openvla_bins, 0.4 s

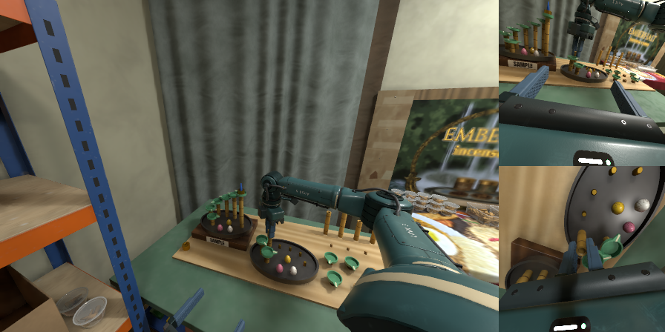R 77 250 627, 0 95 31, 32 30 -90, 17. L -70 320 367, 54 -33 78, 84 16 -51, 110. Base. Head -38 18. Camera 529, 0 -95 -31

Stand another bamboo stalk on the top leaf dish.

129 134 131 128 128 128 33 128 128 128 128 128 128 255 128 128 128 128 128
